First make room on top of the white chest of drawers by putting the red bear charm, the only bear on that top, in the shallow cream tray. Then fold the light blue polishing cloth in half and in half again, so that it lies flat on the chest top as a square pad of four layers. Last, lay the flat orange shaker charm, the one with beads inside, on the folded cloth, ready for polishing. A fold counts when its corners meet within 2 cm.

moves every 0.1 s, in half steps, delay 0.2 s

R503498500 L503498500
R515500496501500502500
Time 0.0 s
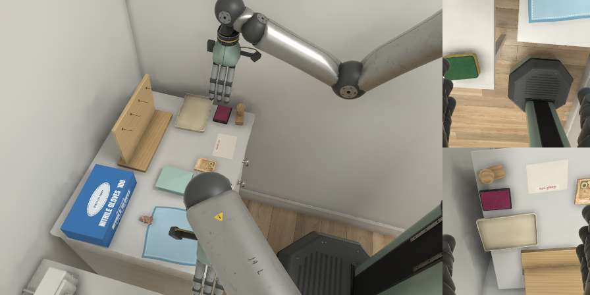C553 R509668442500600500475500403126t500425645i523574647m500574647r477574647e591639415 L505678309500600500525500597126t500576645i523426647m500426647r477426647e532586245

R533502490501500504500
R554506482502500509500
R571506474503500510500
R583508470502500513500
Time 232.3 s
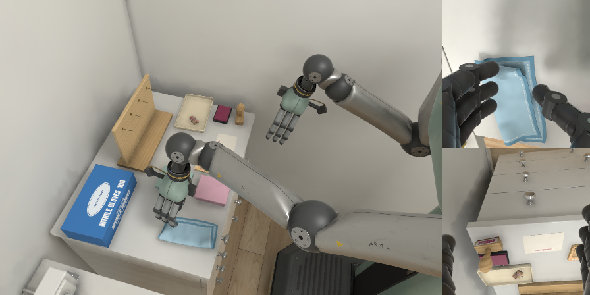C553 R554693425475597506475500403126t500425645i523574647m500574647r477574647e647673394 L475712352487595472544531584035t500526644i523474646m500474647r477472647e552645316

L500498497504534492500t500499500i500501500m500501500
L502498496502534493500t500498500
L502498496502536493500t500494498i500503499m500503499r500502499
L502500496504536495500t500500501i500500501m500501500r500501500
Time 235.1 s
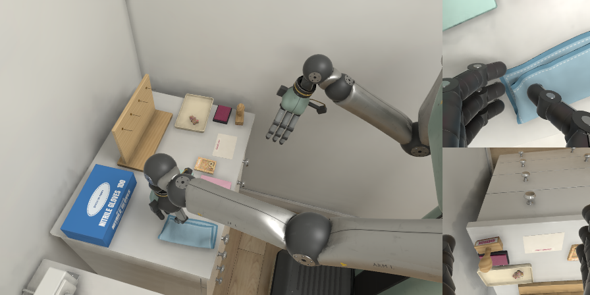C553 R554693425475597506475500403126t500425645i523574647m500574647r477574647e647673394 L473715351503600498577496436022t500521645i523481647m500481646r477481647e550646310

L502512499
L503516498
L503516498
L504516499
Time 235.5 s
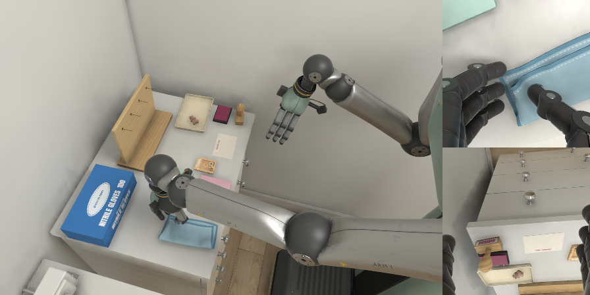C553 R554693425475597506475500403126t500425645i523574647m500574647r477574647e647673394 L473716351503600498577496437022t500521645i523481647m500481646r477481647e550646310

L503514500t500501500i500499500m500499500r500499500
hold
Lt500502500i500498500m500498500r500498500
L505500496t500503500i500496500m500495500r500497500
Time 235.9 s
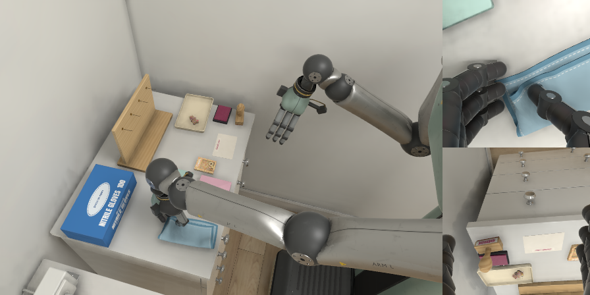C553 R554693425475597506475500403126t500425645i523574647m500574647r477574647e647673394 L473720351503600498577496437022t500521645i523481647m500481646r477481647e550645310

L506500495501498502500t500502500i500498500m500498500r500498500
L508498494t500504500i500496500m500494501r500496500
L508498494500498500500t500503500i500498500m500496501r500498500
L508500494500498500500t500506500i500495500m500494501r500495500
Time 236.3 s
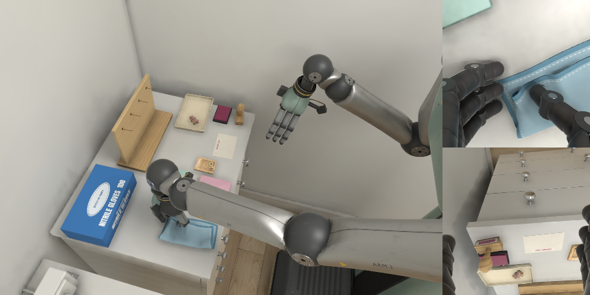C553 R554693426475597506475500403126t500425645i523574647m500574647r477574647e647673394 L474720351502600498578497437027t500523645i523478647m500479646r477478647e550646310

L508500494500498500500t500502500i500499500m500497500r500499500
L508500494500498500500t500504500i500496500m500494500r500496500
L508500494t500501500i500498500m500496500r500498500
L506500495500498500500t500505500i500495500m500493500r500495500
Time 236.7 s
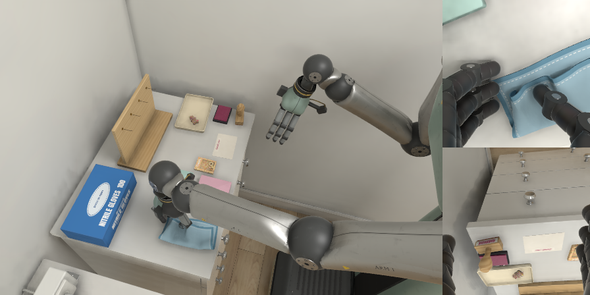C553 R554693426475597506475500403126t500425645i523574647m500574647r477574647e647673394 L475720350502600498578497438035t500527645i523475647m500474647r477475647e552648309

L506500495t500506500i500494500m500492500r500495500
Lt500505500m500492500
L503500498r500497500
hold
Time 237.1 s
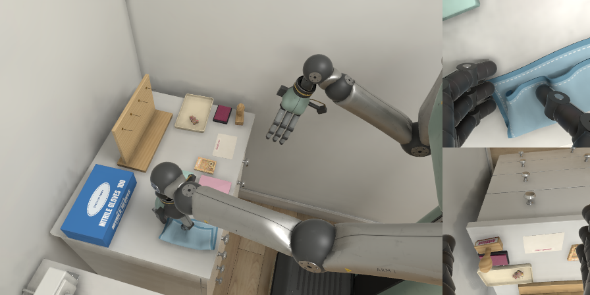C553 R554693425475597506475500403126t500425645i523574647m500574647r477574647e647673394 L476720349502600498579498439044t500531645i523471647m500469646r477471647e554650308

hold
Lt500501500i500499500m500499501
L504500499t500502500i500497500m500498501r500498500
L506500498500498500500r500497500
L508500497t500504500i500497500m500497501r500496500
L508500497500498500500t500502500i500499500r500498500
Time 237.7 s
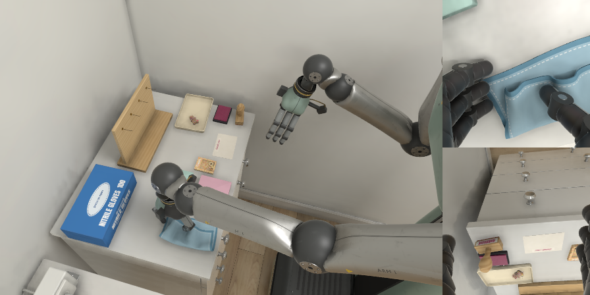C553 R554693425475597506475500403126t500425645i523574647m500574647r477574647e647673394 L476720349502600498579498439051t500534645i523468647m500464646r477468647e554650308

L508502497500496500500t500504500i500497500m500496500r500496500
L508502497i500497500
Lt500503500m500498500
Lr500499500
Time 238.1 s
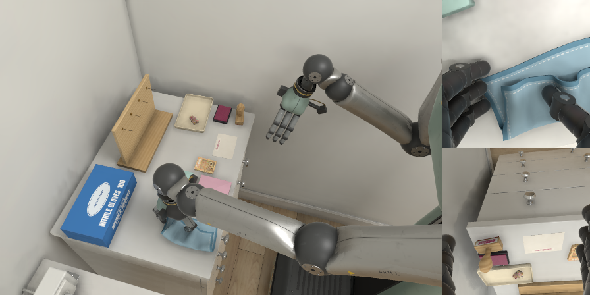C553 R554693425475597506475500403126t500425645i523574647m500574647r477574647e647673394 L477720349501600499581498441057t500536645i523465647m500461647r477465647e556652307

Lm500501500
hold
L503498498m500502500
L502486499
L503472500t500502500i500499500r500499500
L506468501503496500500
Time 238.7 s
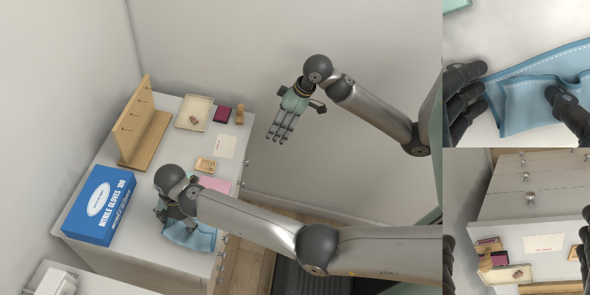C553 R554693425475597506475500403126t500425645i523574647m500574647r477574647e647673394 L478720348501600499581498441061t500539645i523463647m500460646r477462647e556652307

L511472502506492498500i500498500m500499500r500498500
L524482505512484499500t500505500i500495500m500496500r500495500
L534490505517478500500t500502500i500498500m500499500r500498500
L541494502519474498500t500504500i500496500m500496500r500496500
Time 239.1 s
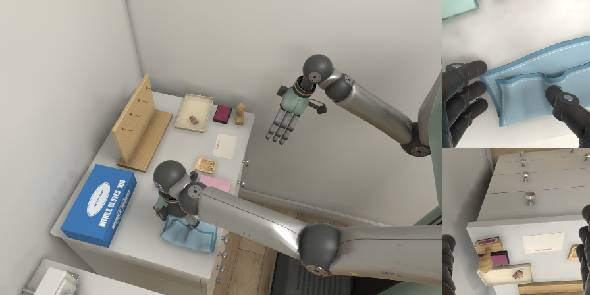C553 R554693425475597506475500403126t500425645i523574647m500574647r477574647e647673394 L479715349502600501583499444061t500540645i523462647m500461647r477462647e558654308

L538494501518474497500t500507500i500494500m500494500r500494500
L524498502512484499500i500493500r500493500
L510500500i500495500m500495500r500495500e500498503
Le484490502
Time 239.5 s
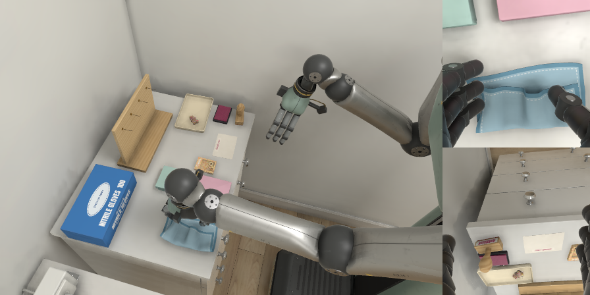C553 R554693425475597506475500403126t500425645i523574647m500574647r477574647e647673394 L486713350501599513591504458067t500543645i523459647m500458647r477458647e570660310

hold
Le483490500
hold
L502498499502500499500t500501500i500499500r500499500e480490500
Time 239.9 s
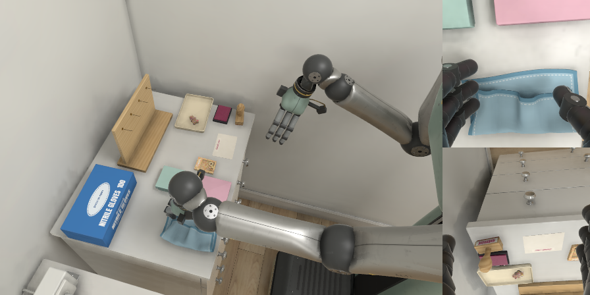C553 R554694425475597506475500403126t500425645i523574647m500574647r477574647e647673394 L487713350501599516593505462078t500549645i523453647m500453647r477453647e570660310

L507502500504496499500t500503500i500497500m500498500r500497500e490494500
L514508499509490498500e508504501
L516516501506490498500i500498500m500498500r500498500
L508520501
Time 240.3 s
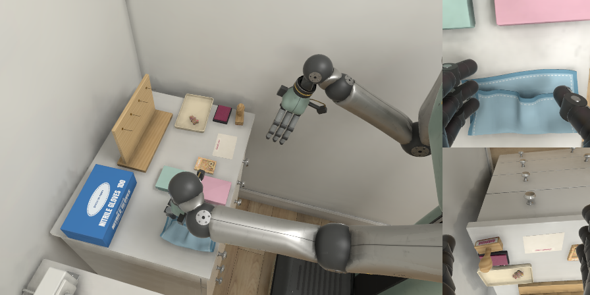C553 R554693426475597506475500403126t500425645i523574647m500574647r477574647e647673394 L488714350501598518593506464079t500549645i523452647m500452647r477452647e567659310

L502524499500500500500
L502522499
L502512499
hold
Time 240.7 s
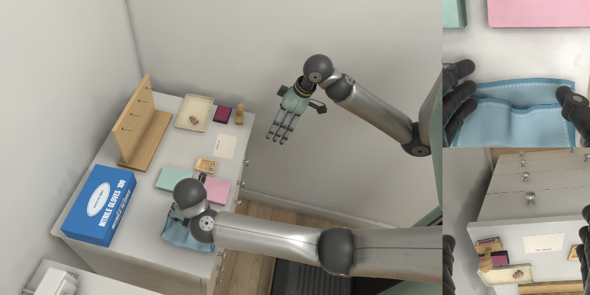C553 R554693425475597506475500403126t500425645i523574647m500574647r477574647e647673394 L490717351501598520595506468083t500551645i523450647m500451647r477450647e569660308

L502500499
hold
hold
Lt500502500i500498500m500498500r500499500
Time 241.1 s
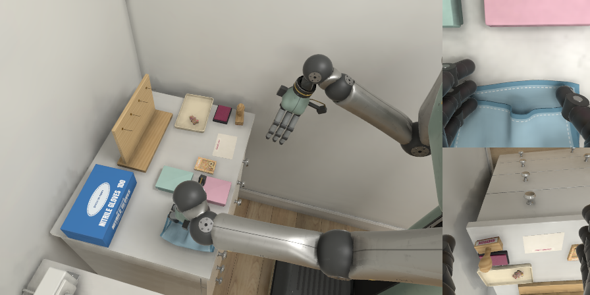C553 R554693425475597506475500403126t500425645i523574647m500574647r477574647e647673394 L490720351501598520594506468083t500551645i523450647m500451647r477450647e568660307

Lr500498500
Li500499500
hold
Lt500504500i500498500m500498500r500497500
L500500500500502500500t500505500i500497500m500497500r500496500
L497500502500504500500i500498500m500498500
L497500502t500507500i500496500m500496500r500494500
L497498502502504499500t500505500i500498500m500498500r500496500
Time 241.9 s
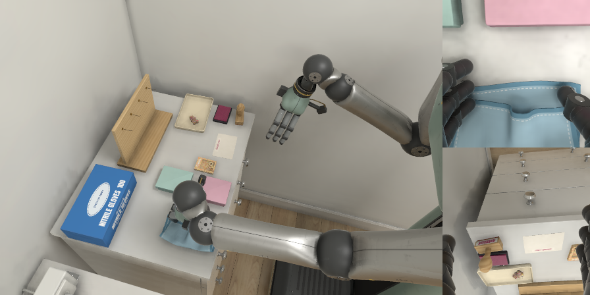C553 R554693425475597506475500403126t500425645i523574647m500574647r477574647e647673394 L489720351501598520594506467088t500554645i523448647m500448647r477447647e568660307

L498498504t500508499i500495500m500495500r500493499
L496500505500502500500t500504499i500498500m500498500r500497499
L497498502500502500500t500504500i500495500m500495500r500494499
L497498500500504500500t500503500
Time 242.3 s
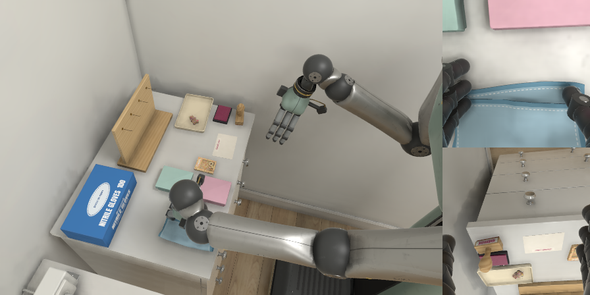C553 R554693425475597506475500403126t500425645i523574647m500574647r477574647e647673394 L488720352503598521593505465097t500559645i523445647m500445647r477443647e566659308

Lr500495500
L500498500t500500501r500500501
Lr500502501
hold
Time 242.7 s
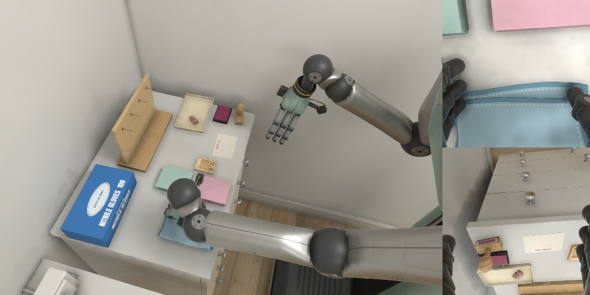C553 R554693425475597506475500403126t500425645i523574647m500574647r477574647e647673394 L487720352503598520593505463105t500563645i523440647m500440647r477437646e564658308

Lt500498500r500502500
Lr500502500
L502498499r500501500
L502486499t500495500i500502500m500502500r500502500
L502472499t500492501i500504500m500504500r500503500
L500470497498496501500t500488501i500506501m500507501r500506501
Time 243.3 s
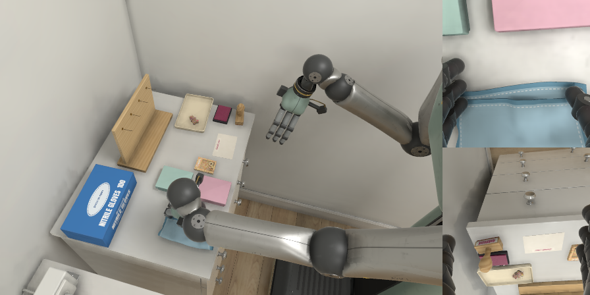C553 R554693425475597506475500403126t500425645i523574647m500574647r477574647e647673394 L487720352503598520593505463104t500562645i523440647m500440647r477439647e564658308

L500474493493494500500t500490501i500506501
L500478490490492500500t500503500i500501500m500501500r500502500
L497480490488492501500t500503499i500502499m500502499r500503499
L498484487488492501500t500500499i500505499m500505499r500506499
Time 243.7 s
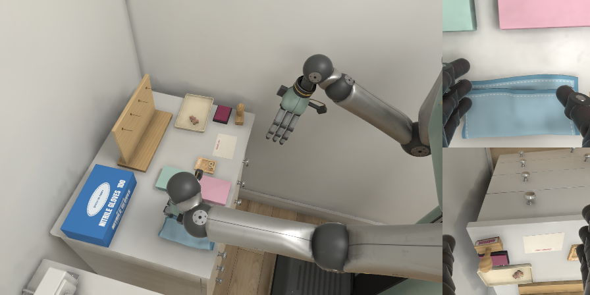C553 R554693425475597506475500403126t500425645i523574647m500574647r477574647e647673394 L487714351502598517594504466087t500551646i523446648m500446648r477444647e565658310

L496484485488492501500t500493499i500509499m500509499r500509499
L498484487488492501500t500490499i500511500m500511500r500511500
L496484485488492501500t500491500i500510500m500510500r500511500
L498484487488492501500t500493500i500510500m500510500r500511500
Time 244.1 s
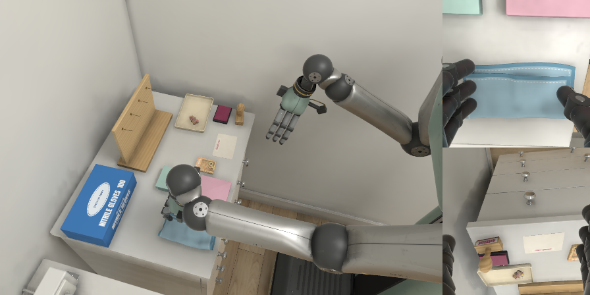C553 R554693425475597506475500403126t500425645i523574647m500574647r477574647e647673394 L486711348501600509596502471082t500551645i523452647m500452646r477451646e565657310

L498484487490492500500t500494500i500505500m500505500r500505500
L500488493493494500500t500494500i500505500m500505500r500505500
Lt500502500i500501500m500501500r500501500
L502498499500500500500t500498500i500505500m500504500r500505500
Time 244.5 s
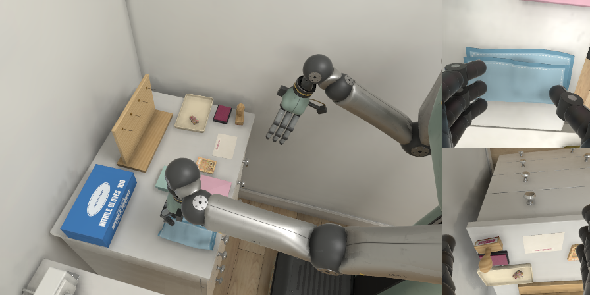C553 R554693425475597506475500403126t500425645i523574647m500574647r477574647e647673394 L485708346500600501597500477064t500544645i523462647m500462647r477462646e563657309

Lt500499500i500501500m500501500r500501500
Lt500495500i500501500
Lt500499500r500500501
L500502493t500496500i500501500m500502500r500501500
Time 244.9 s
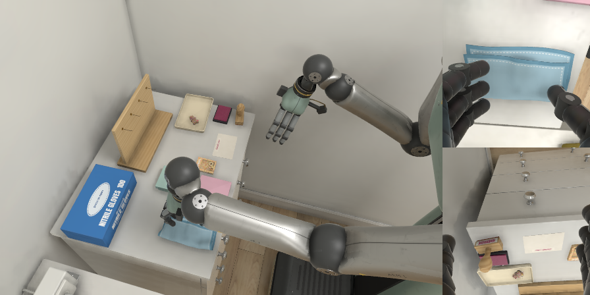C553 R554693425475597506475500403126t500425645i523574647m500574647r477574647e647673394 L485707345500600500597500478060t500542645i523464647m500464647r477464646e563656309

L495510476t500498500i500499500m500499500r500499500
L490518460t500499500i500498500m500498500r500498500
L487522452500500497500
L490522457i500498500
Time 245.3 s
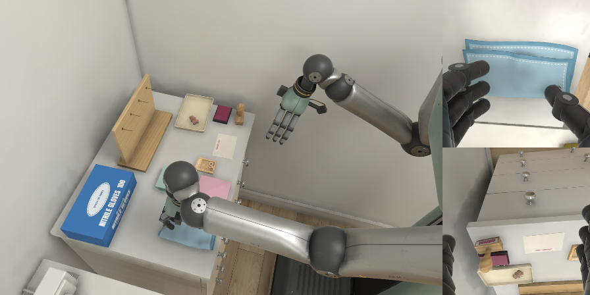C553 R554694426475597506475500403126t500425645i523574647m500574647r477574647e647673394 L484709342500600500597500478057t500539645i523464647m500464647r477464647e563657308

L493520470
L499518486
L501514502500498500500
L504514509
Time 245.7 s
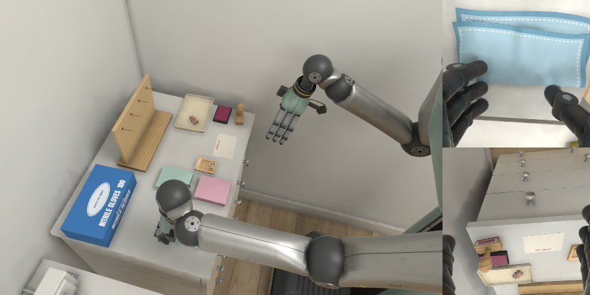C553 R554693425475597506475500403126t500425645i523574647m500574647r477574647e647673394 L482714335502600500597498478059t500539645i523462647m500463647r477463647e561657303

L504512512500498500500
L506510511
L504510509501498502500
L504512509501496502500
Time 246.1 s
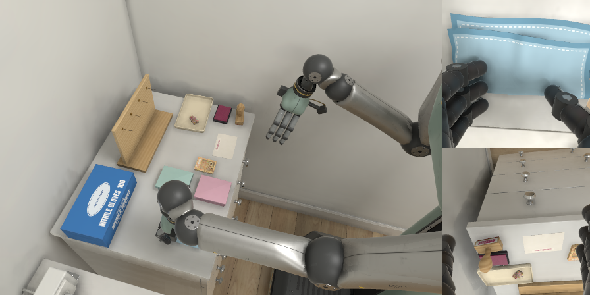C553 R554693425475597506475500403126t500425645i523574647m500574647r477574647e647673394 L482717336502600500598498479059t500539645i523462647m500463647r477463647e560657302

L505512506500496500500
L505508504500498500500
hold
L503502500m500499500
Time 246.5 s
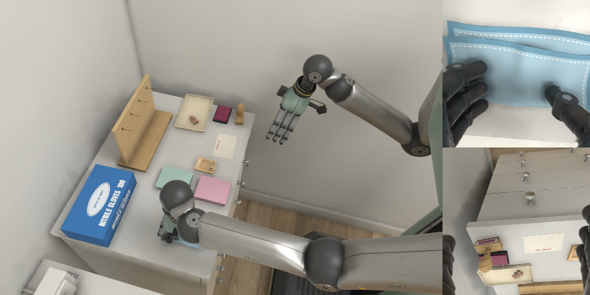C553 R554693425475597506475500403126t500425645i523574647m500574647r477574647e647673394 L483720338502600500598498481059t500539645i523462647m500463647r477463647e560657302

hold
hold
L515502496
L526502495499502498500
L532502493499504498500
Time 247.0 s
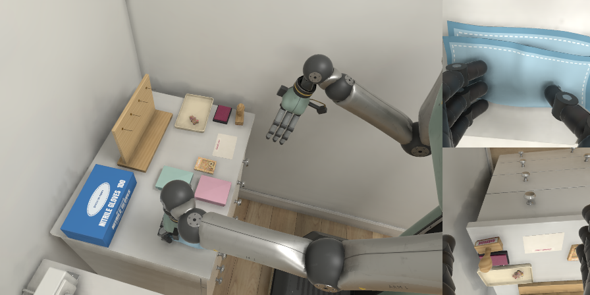C553 R554693425475597506475500403126t500425645i523574647m500574647r477574647e647673394 L483720339501600500598499481059t500539645i523462646m500462646r477463647e561657301

L531504492
L530504490499504498500
L528500491500504500500t500499500i500502501m500502501r500501500
L520486493501508504500t500497499i500501500m500501500
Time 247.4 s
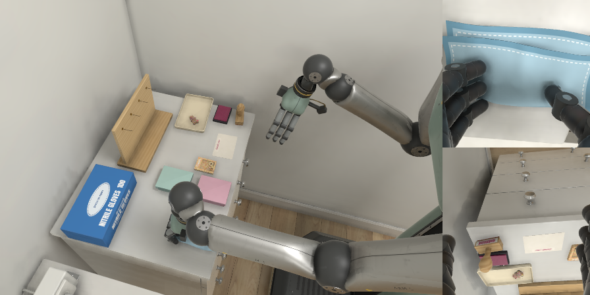C553 R554693426475597506475500403126t500425645i523574647m500574647r477574647e647673394 L487720338501600500598499480060t500539645i523461646m500461646r477463647e566661301

L512470496501514512500t500493499i500503500m500503500r500503500
L517464500504512519500t500490498i500505499m500505499r500505499
L530472500506504525500t500494499i500504499m500504499
L537480500508498531500t500501501i500501500m500501500r500501500
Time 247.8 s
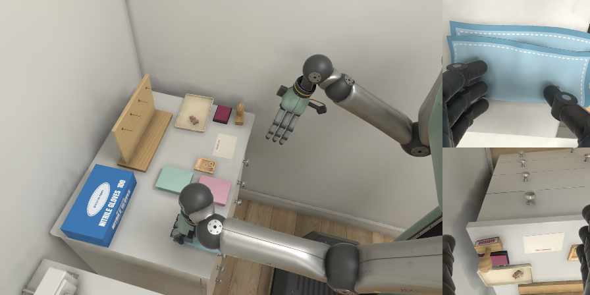C553 R554694425475597506475500403126t500425645i523574647m500574647r477574647e647673394 L492717336496600501596504473056t500537645i523463647m500463647r477463647e573664301

L542486499510496533500t500502501i500503500m500503500r500502500
L544488499510496533500t500499500i500501500m500501500r500501500
L543490500510496533500t500499500i500501500m500501500r500501500
L541496502510496530500i500503500m500503500r500503500
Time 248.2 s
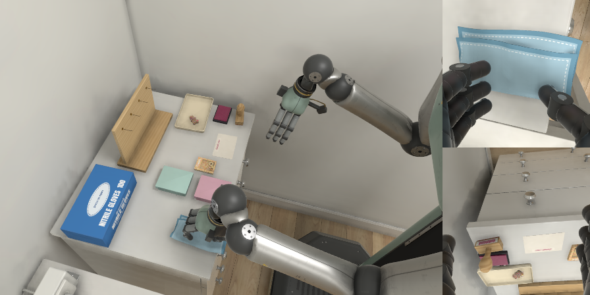C553 R554693426475597506475500403126t500425645i523574647m500574647r477574647e647673394 L499712337474596507593527474049t500533645i523466646m500466646r477467646e586670289

L537498502510498527500t500498500i500501500m500501500r500501500
L531500504508498524500t500499500i500502500m500502500r500502500
L527508500507500520500t500498500e424430412
L523516498506500518500t500495499i500502500m500502500r500503500e428434441
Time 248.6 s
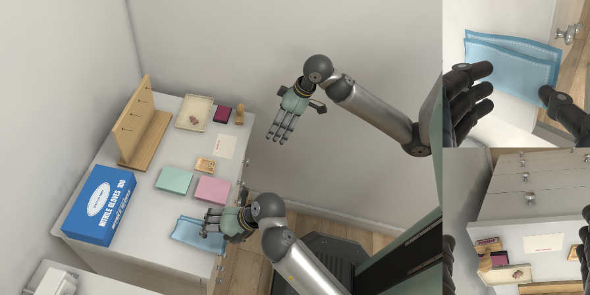C553 R554693425475597506475500403126t500425645i523574647m500574647r477574647e647673394 L507711338452587512584549479046t500532644i523468646m500469646r477469646e583665256

L524516495506500518500t500501500i500499500m500499500r500499500e430440467
L523518490504500519500i500501500m500501500r500500501e434450489
L523524490504500519500t500502501e448470511
L518520491505500516500e467488520
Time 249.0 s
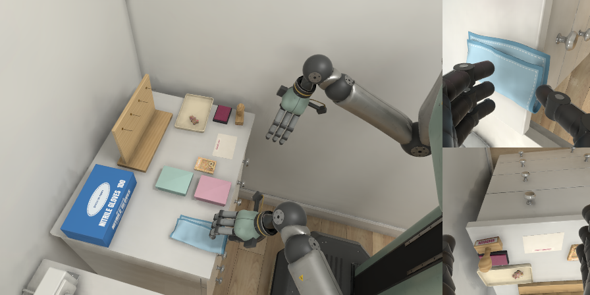C553 R554693425475597507475500403126t500425645i523574647m500574647r477574647e647673394 L512713338440578515576562482042t500529644i523469646m500469646r477470646e566650242

L509508496502500509500r500501500e487498512
hold
hold
hold
